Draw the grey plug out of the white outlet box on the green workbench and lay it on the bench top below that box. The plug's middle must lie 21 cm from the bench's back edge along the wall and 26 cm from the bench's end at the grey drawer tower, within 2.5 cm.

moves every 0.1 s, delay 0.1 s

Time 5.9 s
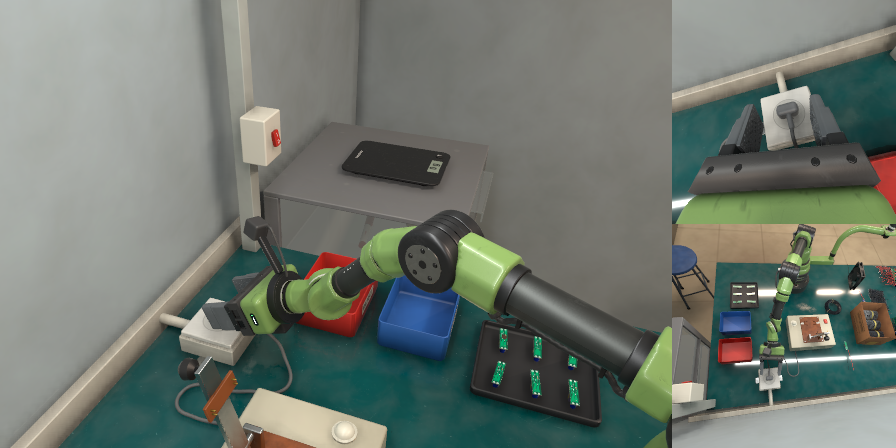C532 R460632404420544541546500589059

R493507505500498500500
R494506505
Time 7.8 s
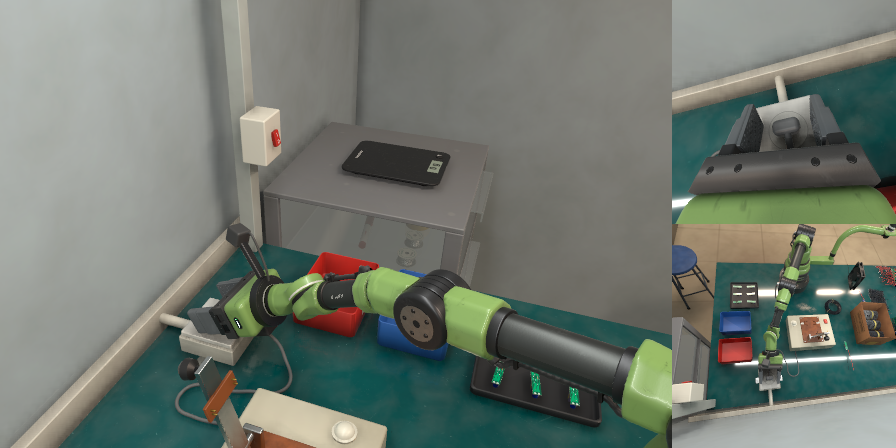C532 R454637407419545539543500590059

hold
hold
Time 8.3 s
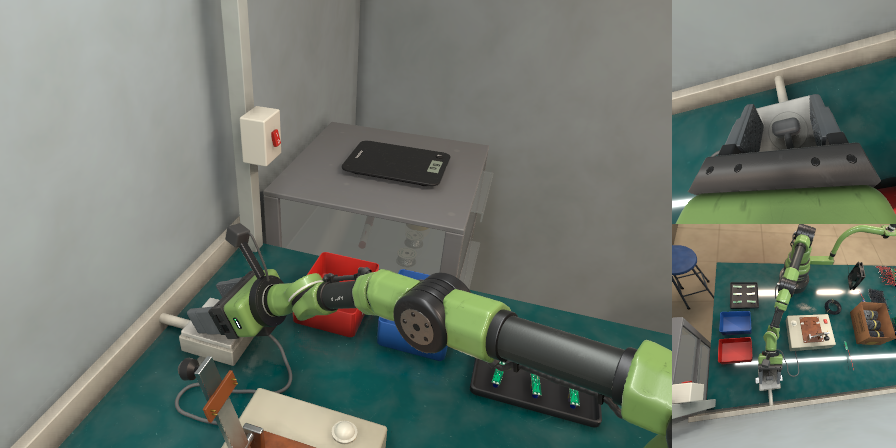C532 R454637407419545539544500590056

R500500500500500500460
R500500500500500500466
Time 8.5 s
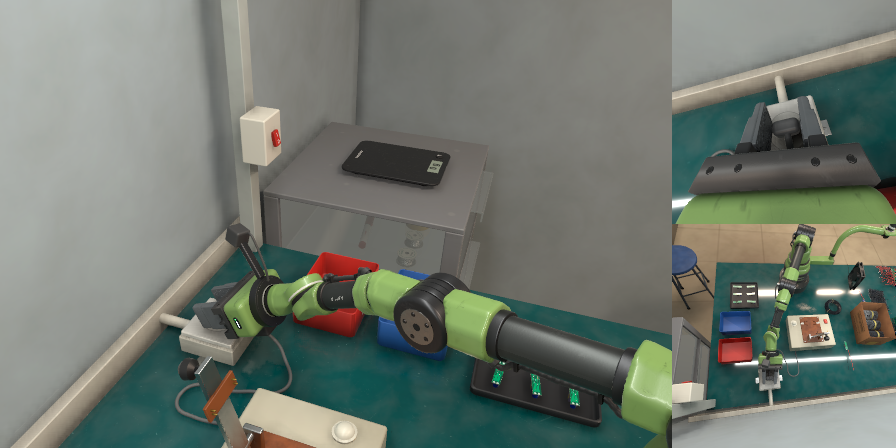C532 R454637407419545539544500590031

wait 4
R500499500
R500498500
R500497500
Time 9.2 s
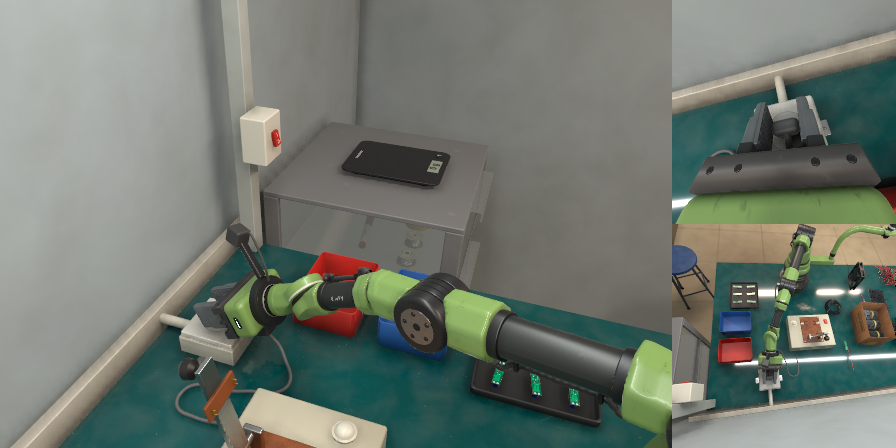C532 R454637407419545539543500590031

R500495500
R499494500
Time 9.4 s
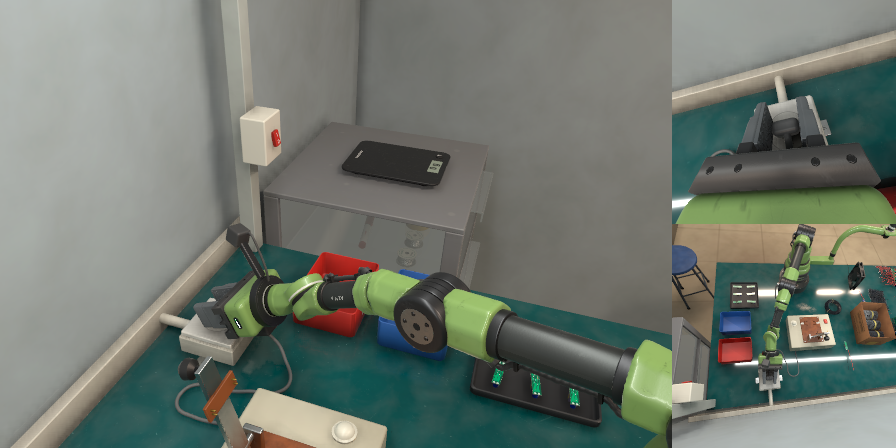C532 R454637407419544539543500590031

R499492500
R499491500
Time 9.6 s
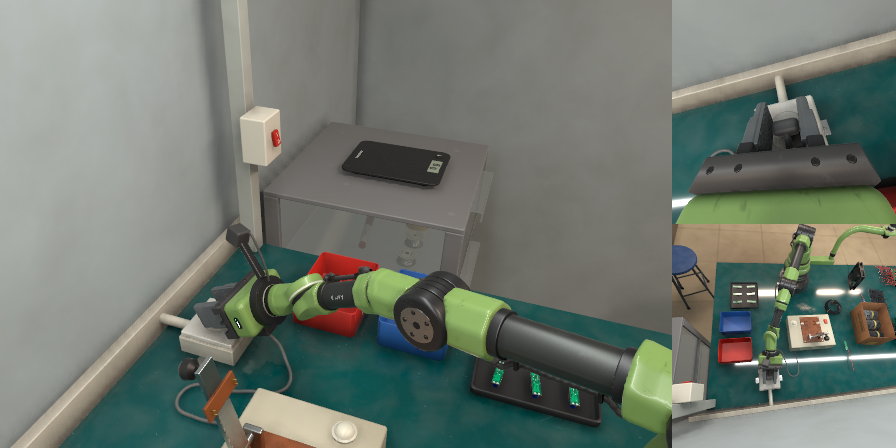C532 R454637407419545539543499590031

R499489500
R499488501
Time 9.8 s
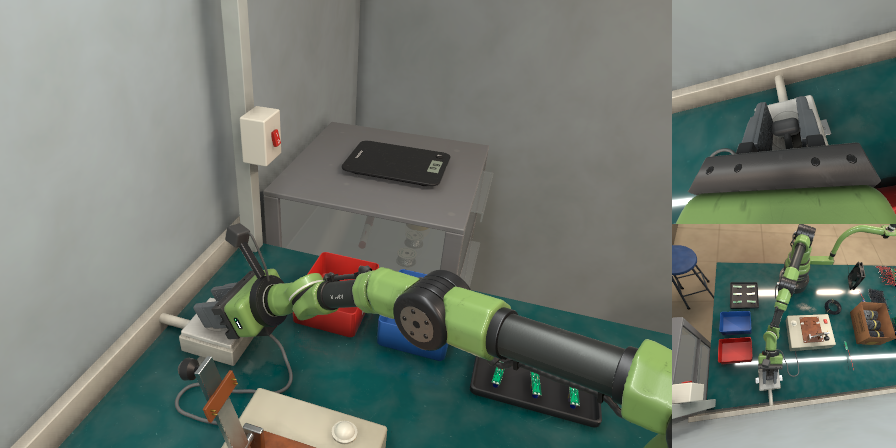C532 R454637407419545539543499590031

R499487501
R499485501
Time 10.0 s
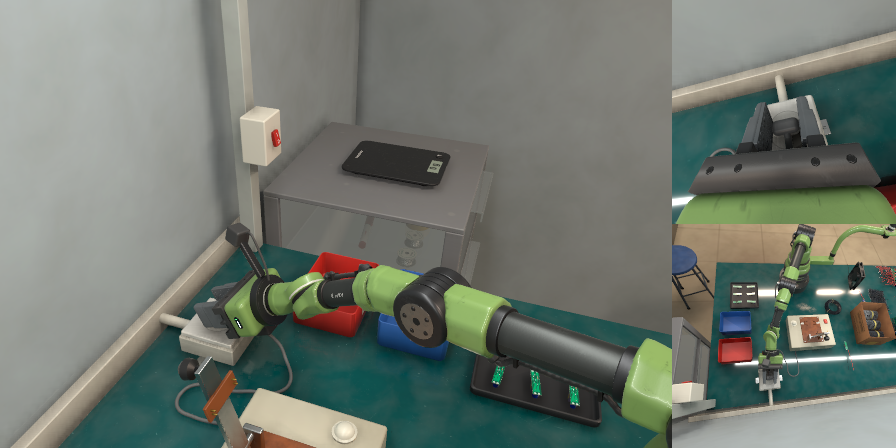C532 R454636407420545539543499590031

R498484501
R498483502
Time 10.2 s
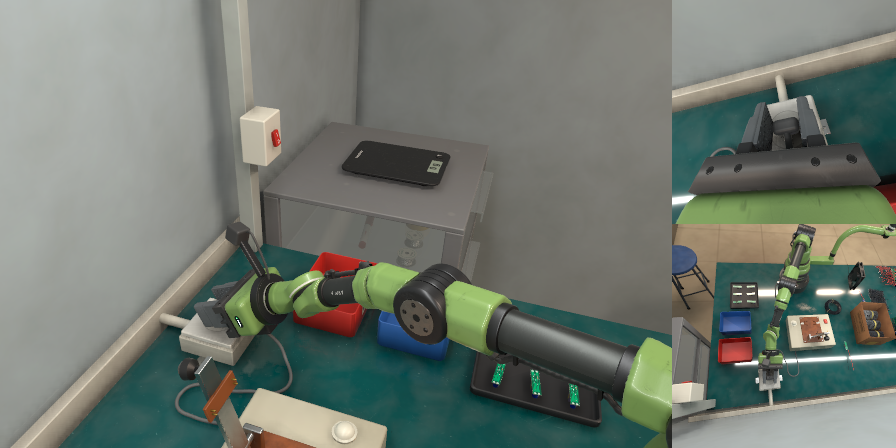C532 R454636407420546538543499590031

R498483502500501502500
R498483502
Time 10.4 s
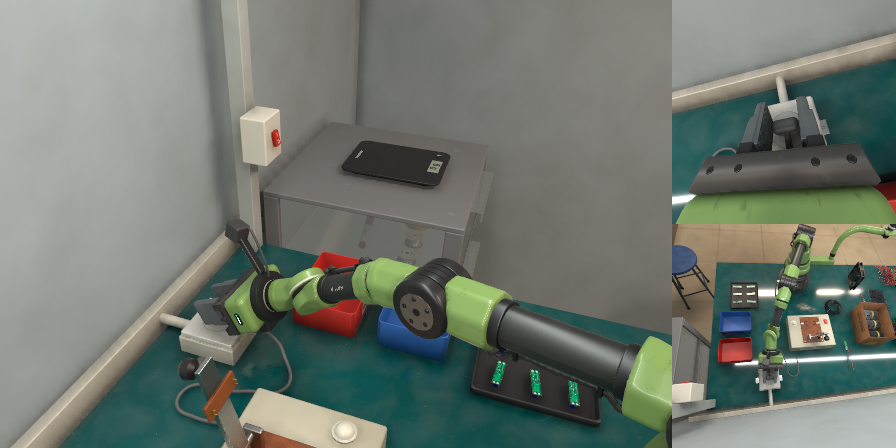C532 R454633407420545538543500590033

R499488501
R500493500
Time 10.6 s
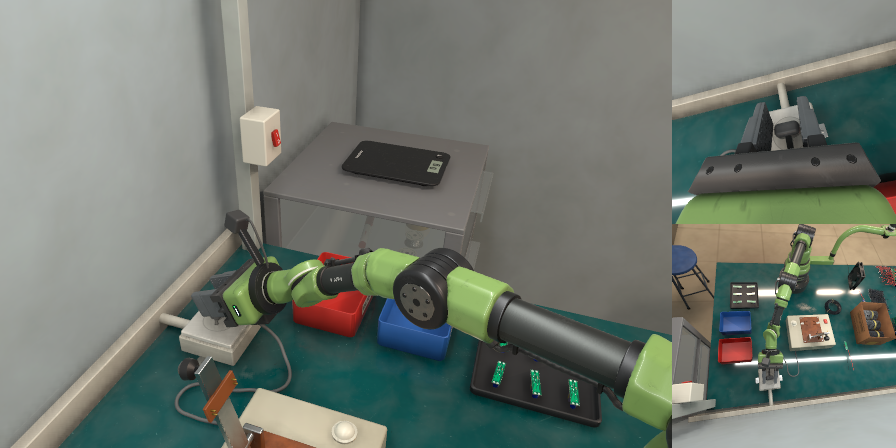C532 R454631407419544539543500590033

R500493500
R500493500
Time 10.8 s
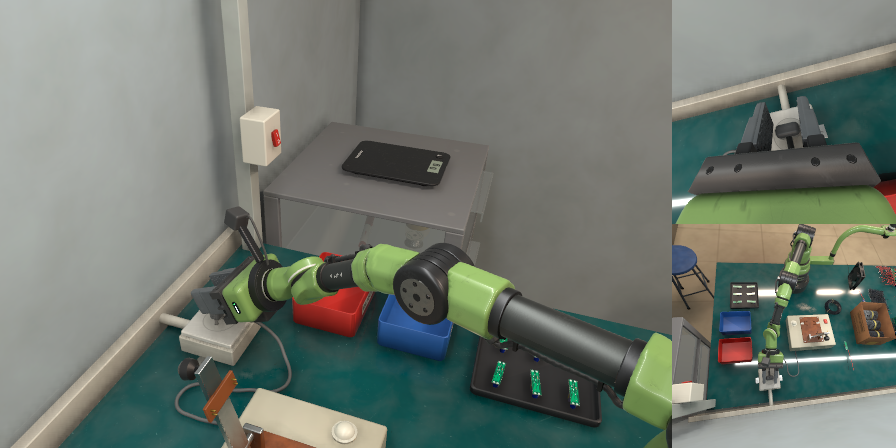C532 R454630407419544539543500590032

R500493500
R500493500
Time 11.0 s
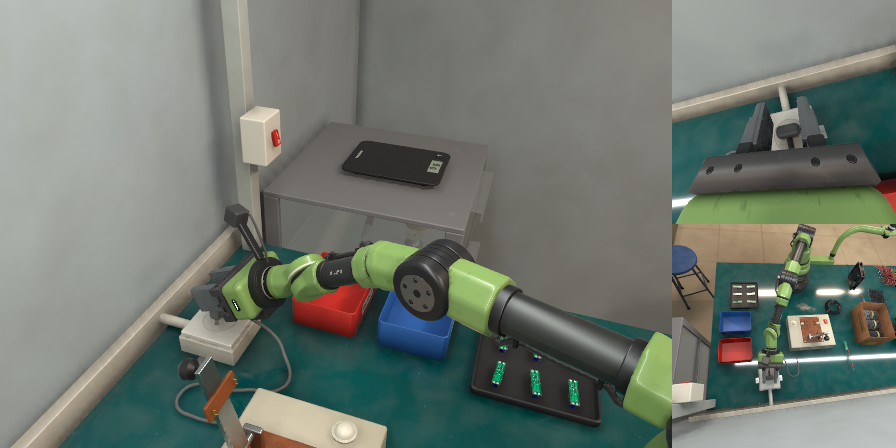C532 R454629407419544539543500590032

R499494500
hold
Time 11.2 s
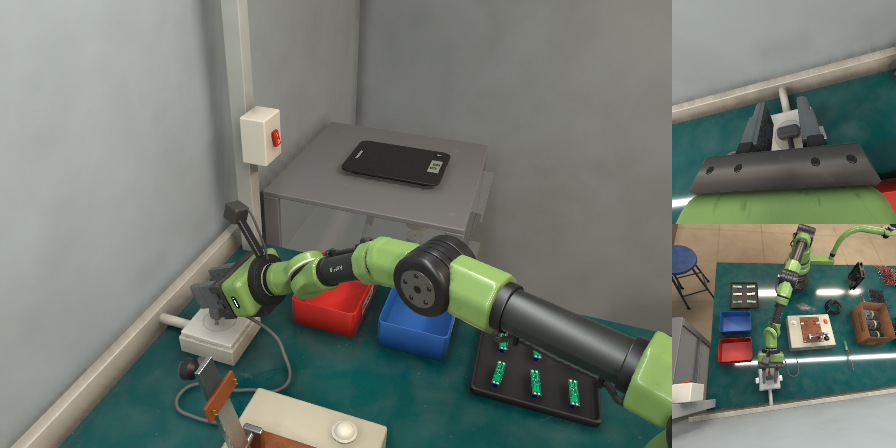C532 R454627407419544539543500590032

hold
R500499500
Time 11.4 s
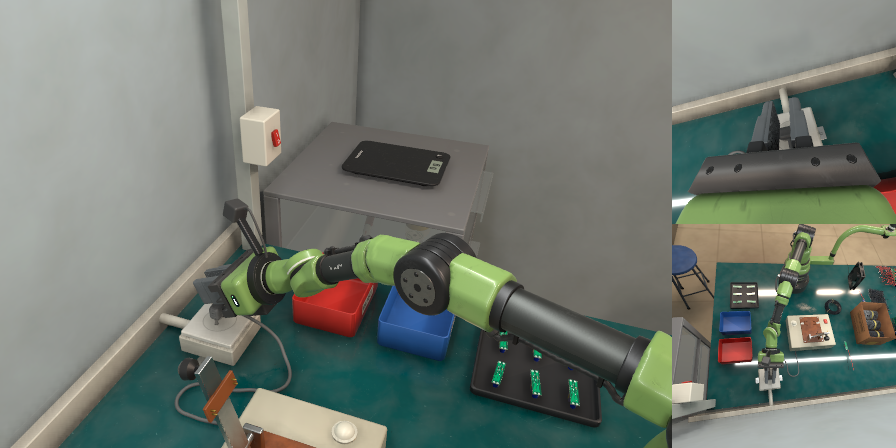C532 R454627407419544539543500590000

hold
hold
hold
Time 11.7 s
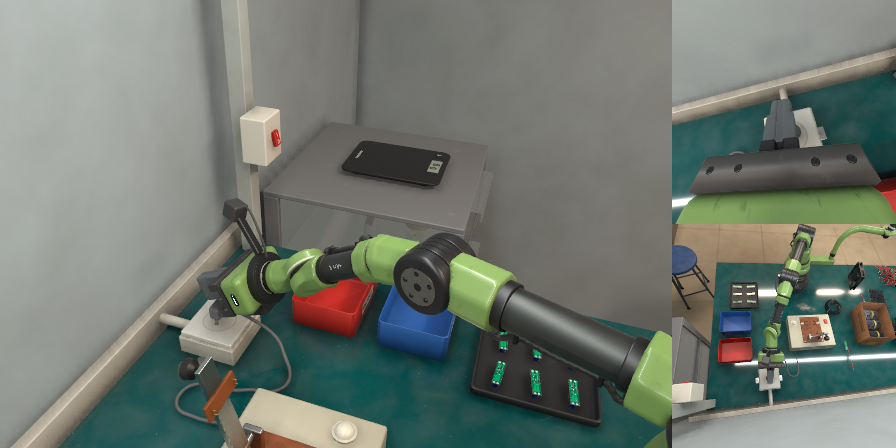C532 R454627407419544539543500590000

R500500500500500500540
R500501500500500500540
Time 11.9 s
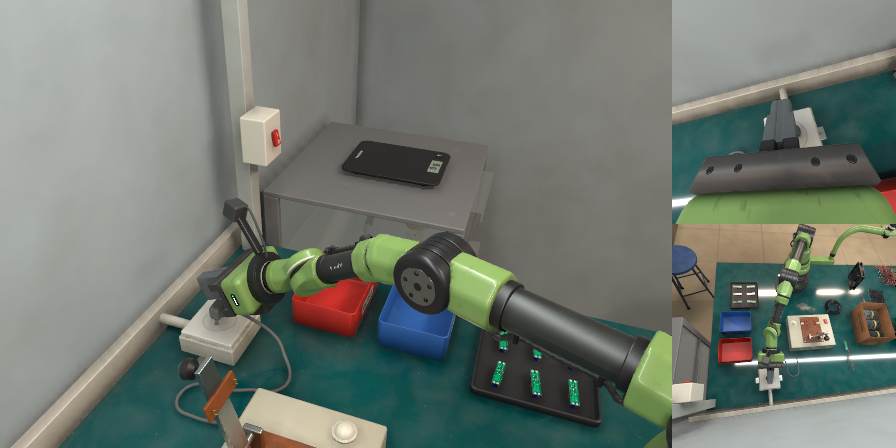C532 R454627407419544539543500590000

R500501500500500500540
R500502500500500500536
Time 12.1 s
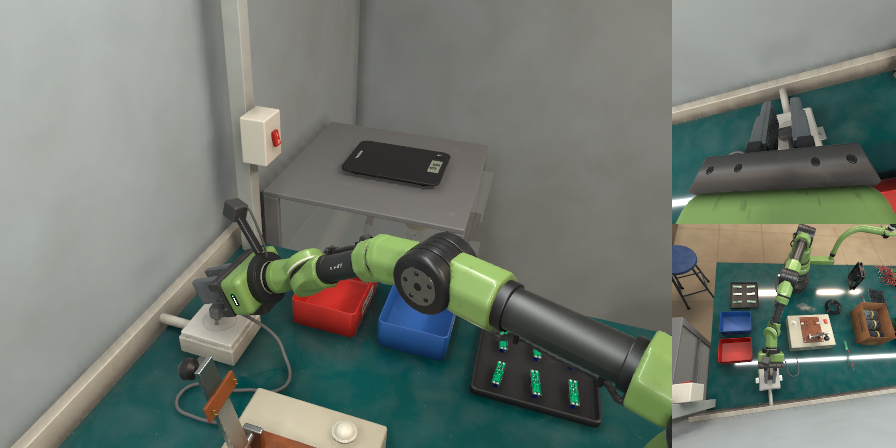C532 R454627407419544539543500590029

R500502500
R501503500
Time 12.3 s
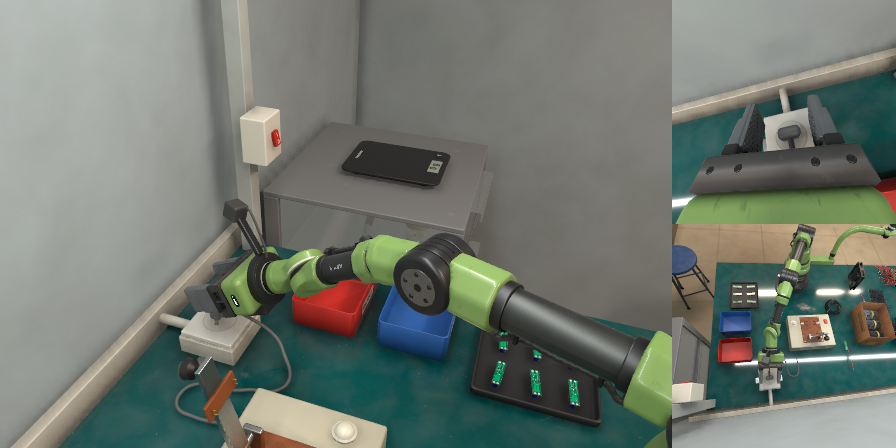C532 R454627407419544539543500590054

R501504500500499500500
R501505500
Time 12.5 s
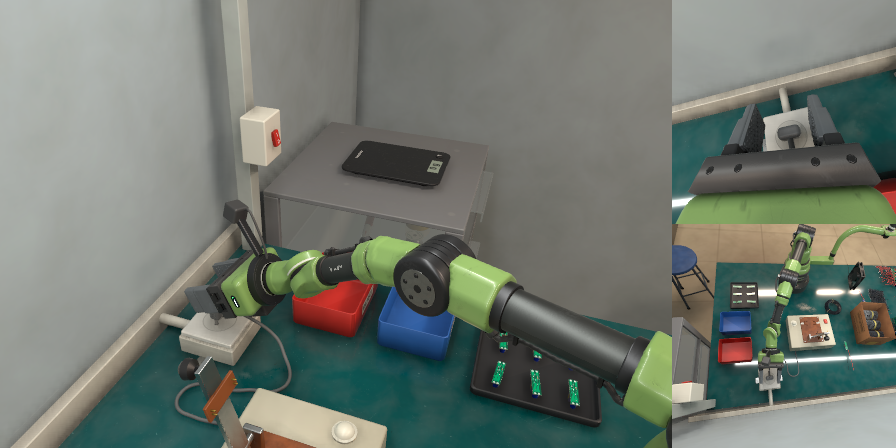C532 R454628407419544539543500590054

R501505500
R500506499500499500500
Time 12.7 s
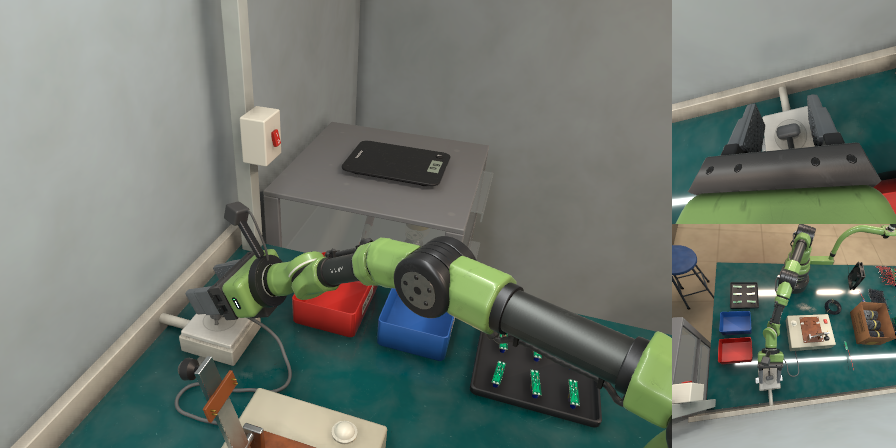C532 R454629407419544538543500590054

R500506499
R500507499500499500500
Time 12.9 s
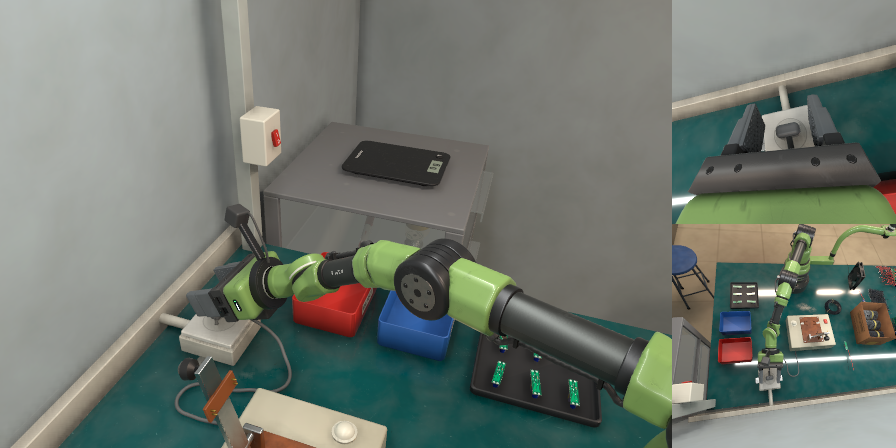C532 R454629407419544538542500591054

R501507500500499500500
R501508500
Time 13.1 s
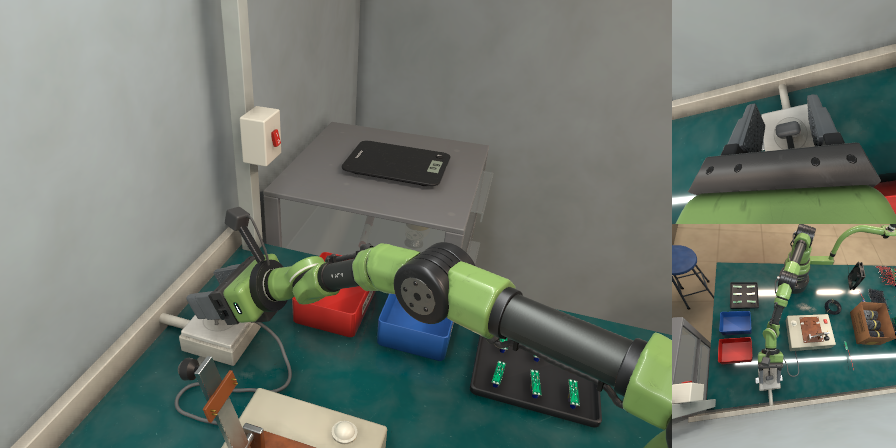C532 R454631407419544538542500591054

R501507500500499500500
R500508499500499500500
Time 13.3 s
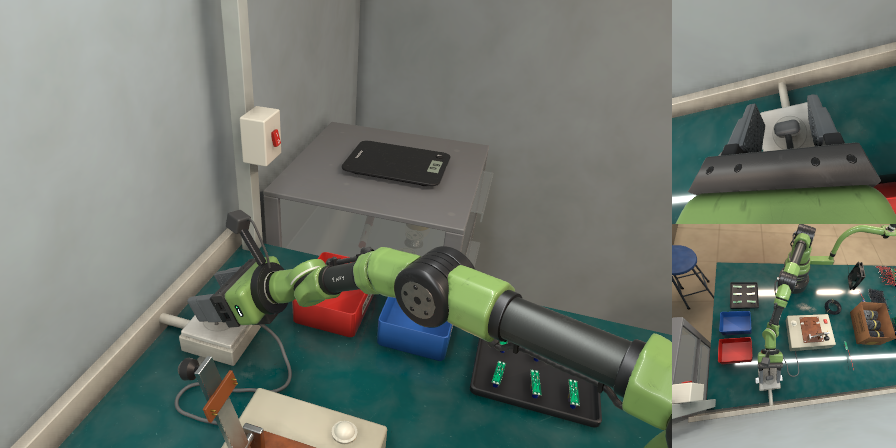C532 R454632407418544537541500591054

R500508499500499500500
R500507500500499500500
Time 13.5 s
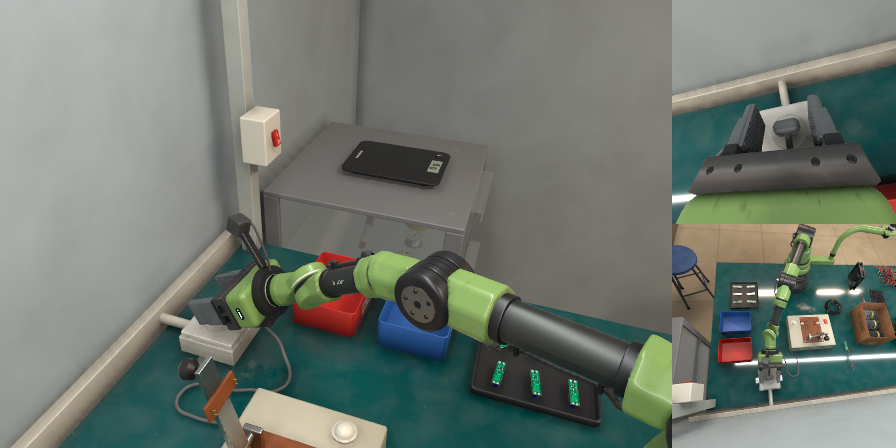C532 R454633407418544537541500591054

R501507500500499500500
R501507500500499500500
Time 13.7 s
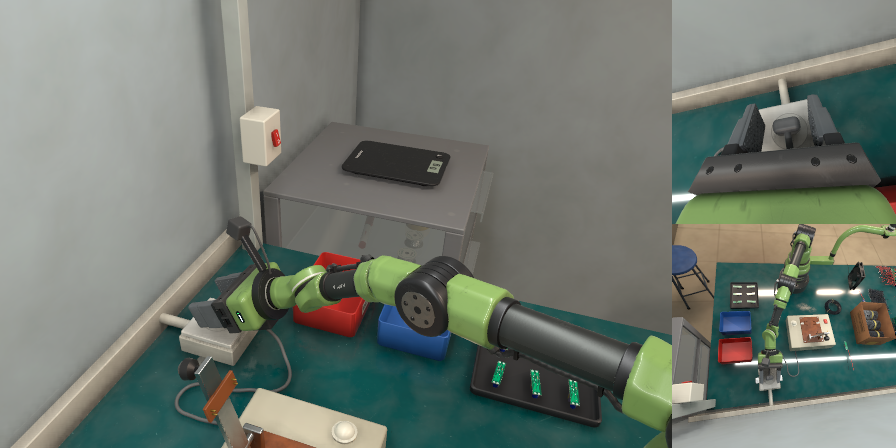C532 R454634407418544536540500592054

R501506500500499500500
R500505500500499500500
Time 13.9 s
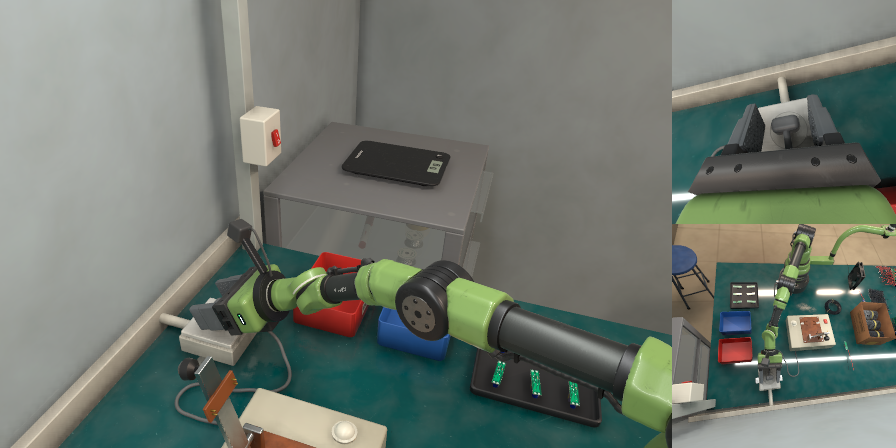C532 R455636406418544536540500592054

R500504500
R500503500500499500500
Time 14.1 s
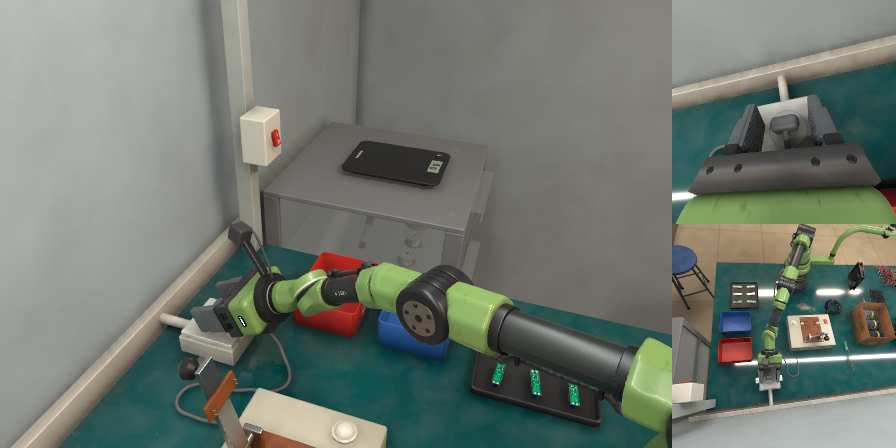C532 R455636406417544535539500592054

hold
hold
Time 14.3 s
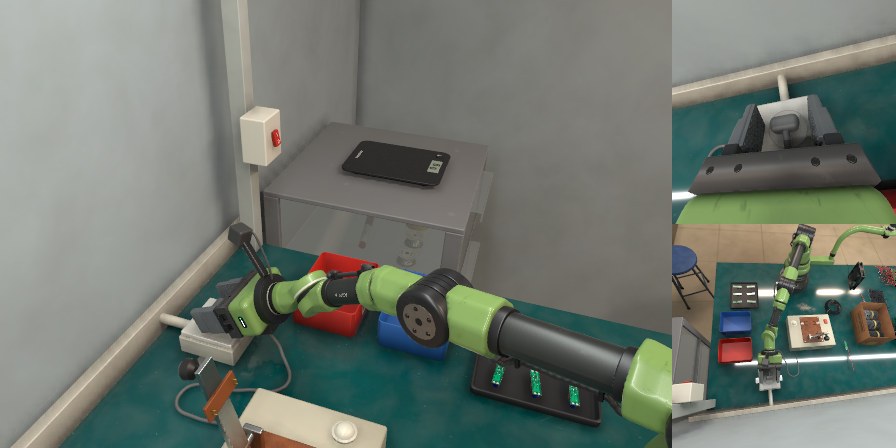C532 R455637406417544535539500592054

hold
hold
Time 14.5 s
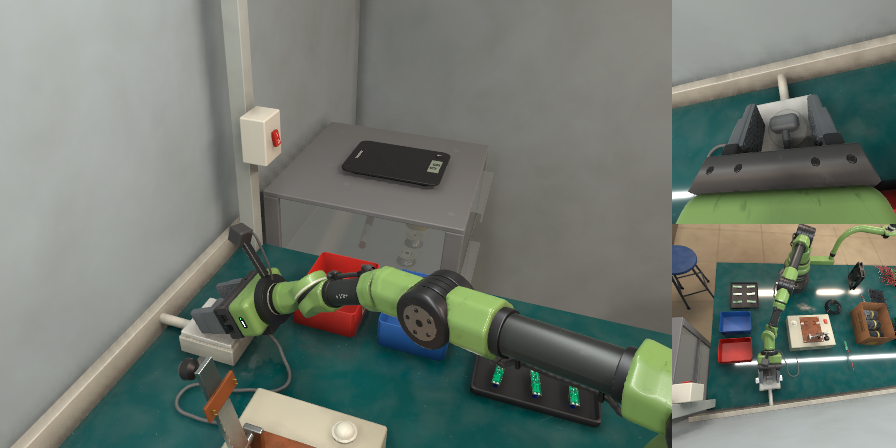C532 R455637406417544535539500592054

R500500500500500500460
R500500500500500500460
R500500500500500500460
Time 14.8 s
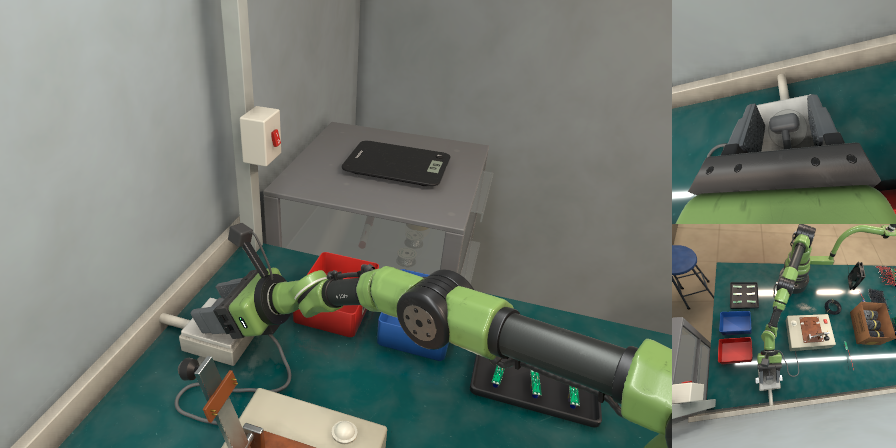C532 R455637406417544535539500592042

R500500500500500500468
hold
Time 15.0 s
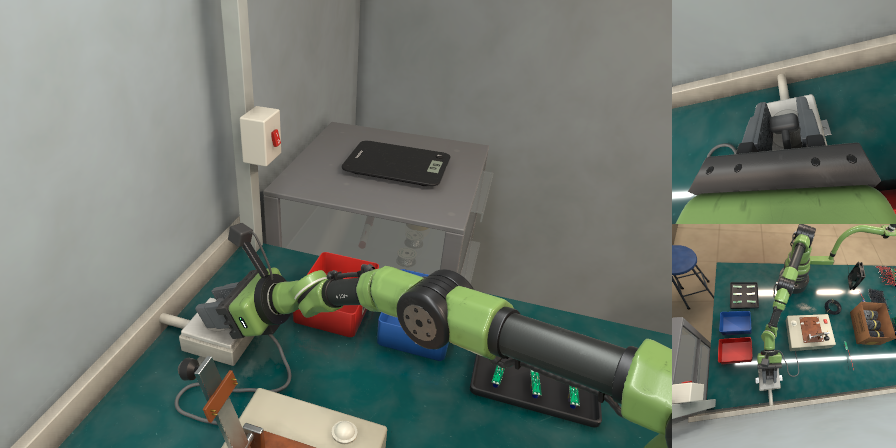C532 R455637406417544535539500592031

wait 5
R500499500
R500498500
R500497500
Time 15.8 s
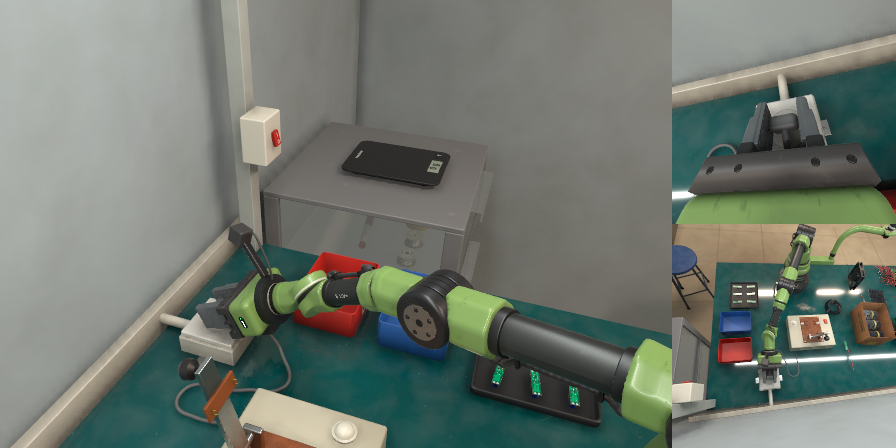C532 R455637406417544535539500592030

R500495500
R500494500
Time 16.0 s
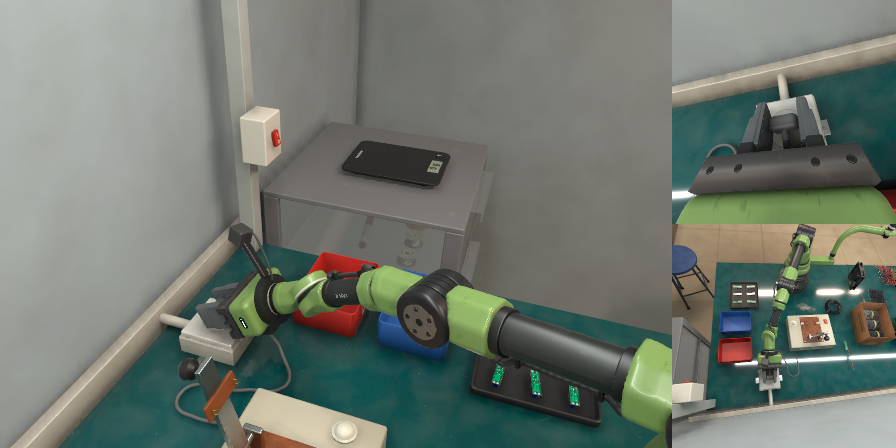C532 R455637406417544535538500592030

R500492500
R500492500
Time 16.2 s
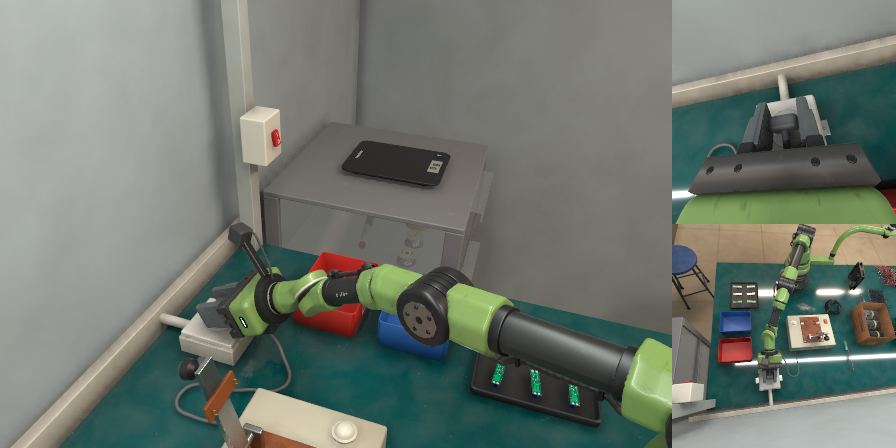C532 R455636406417544534538500592030

R500493500
R500496500
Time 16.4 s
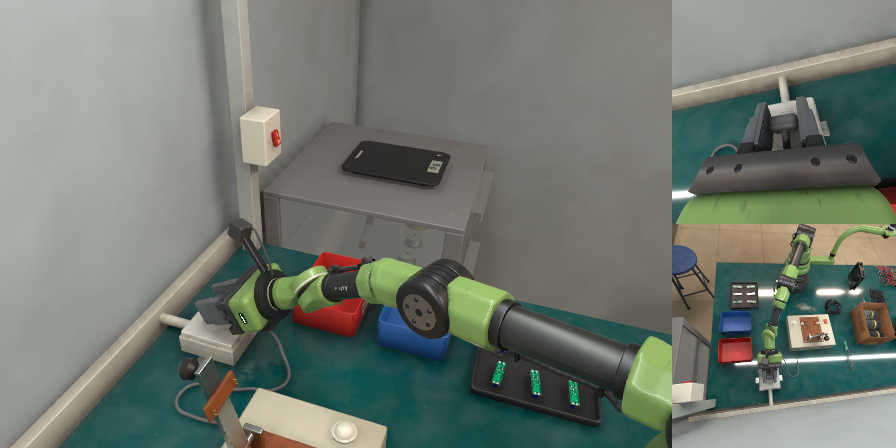C532 R455634406417544535539500592030

R500496500
R500496500
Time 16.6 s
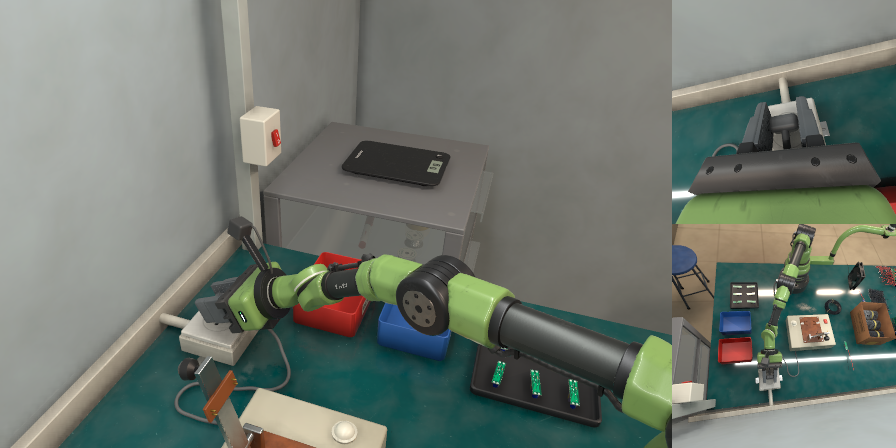C532 R455634406417544535539500592030

R500495500
R500495500
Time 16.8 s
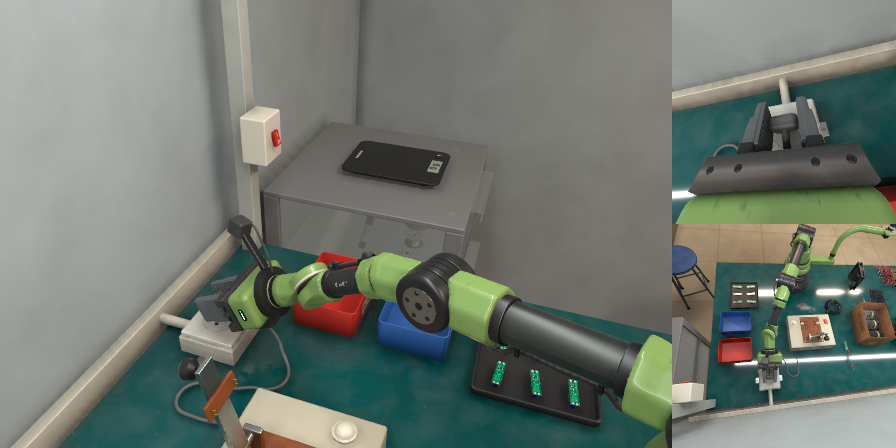C532 R455633406417544535539500592030

R500495500
hold
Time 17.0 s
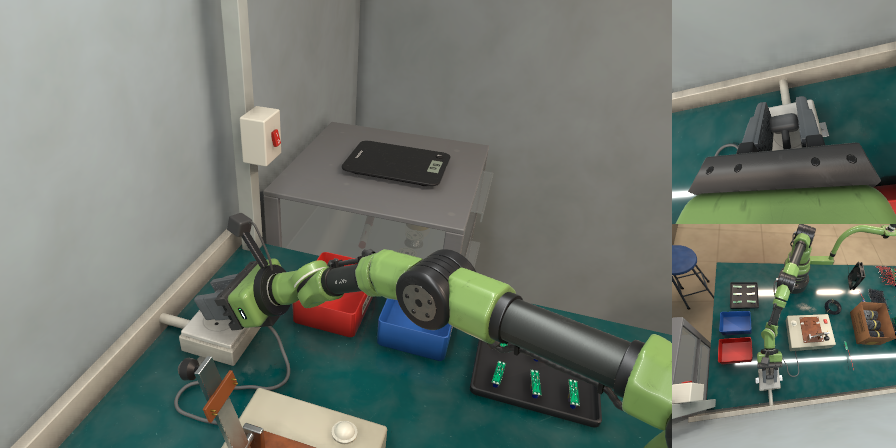C532 R455632406417544535539500592030

hold
hold
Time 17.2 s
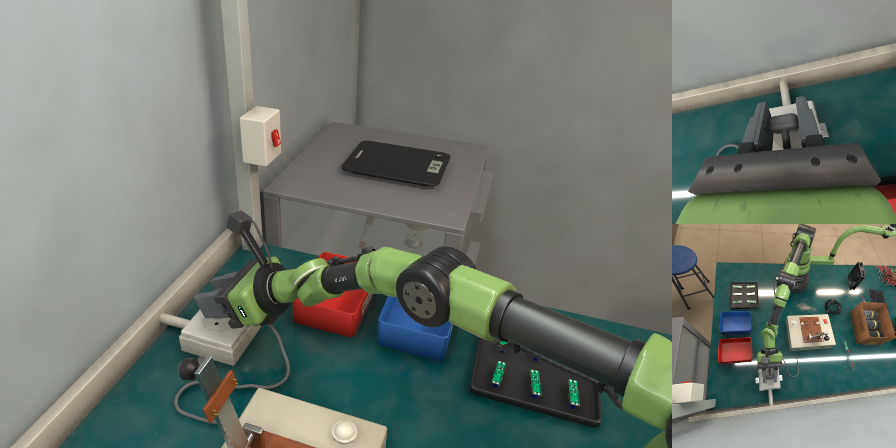C532 R455632406417544535539500592030

R501499500
R502498499499500499500
R503497499499500498500
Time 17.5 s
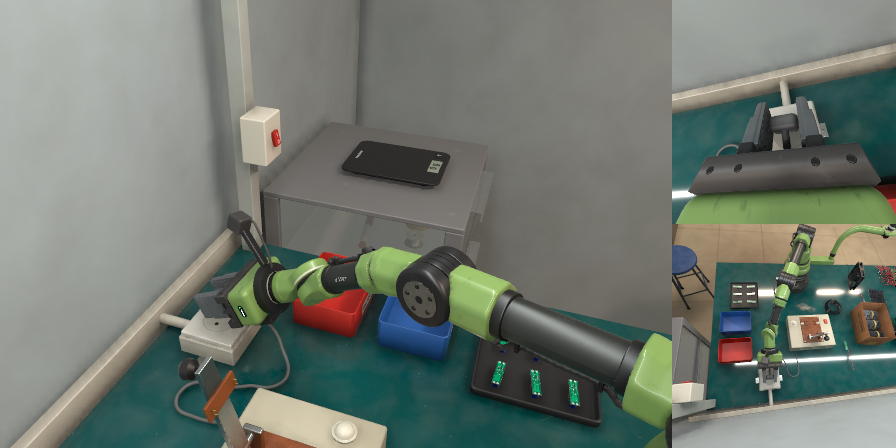C532 R455632406417544535539500592030

R504496499499500497500
R506496498498500496500
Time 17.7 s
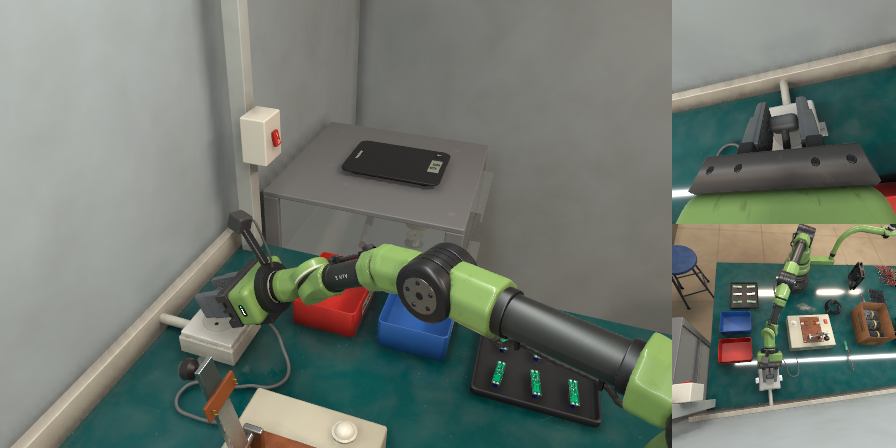C532 R455631406418546534539500592030

R507496498498500495500
R508496497498500494500
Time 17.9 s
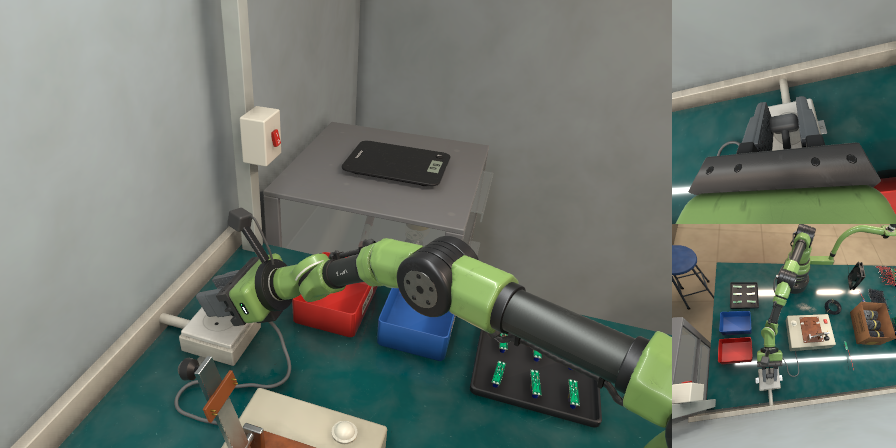C532 R456630406419548534539500592030

R509497497498500494500
R510497496497500493500
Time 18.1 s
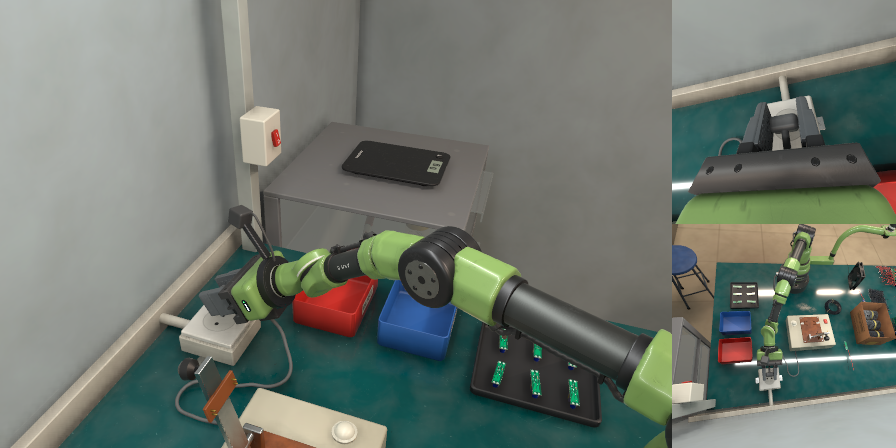C532 R458630405421551533539500592030

R511497496496500493500
R511497495496500492500
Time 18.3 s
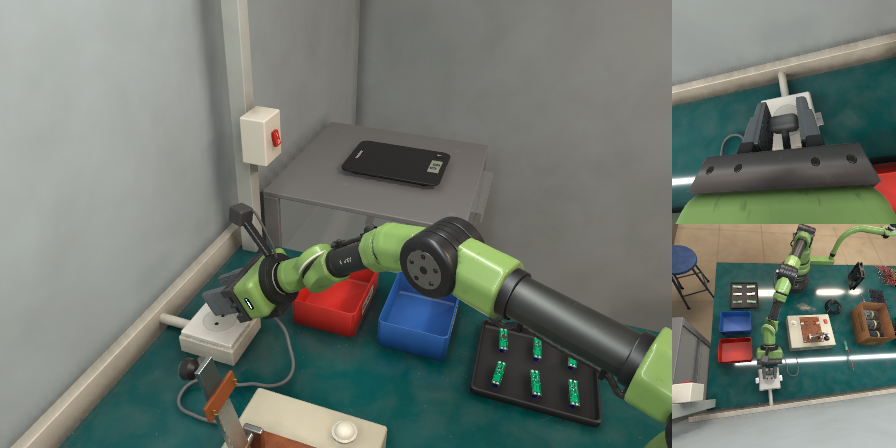C532 R459629405423554533539500592030

R512498495496500491500
R514498494496501490500
